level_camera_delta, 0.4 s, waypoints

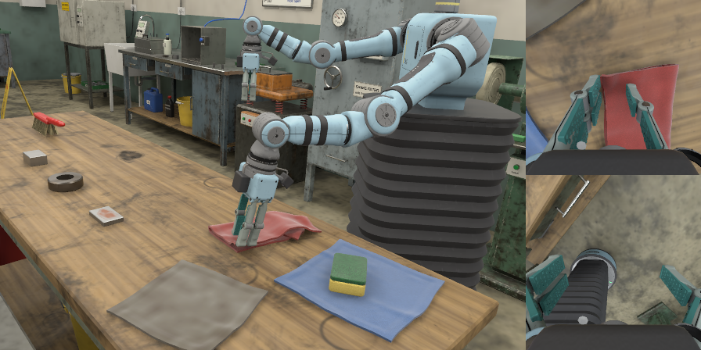R -29 277 1536, 0 100 0, 4 0 100, 120. L -19 448 872, -20 98 -3, -49 -8 87, 35. Camera 484, 2 34 94, 100 -5 0

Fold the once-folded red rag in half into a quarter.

R501499500500500500501 L510448499500500499510
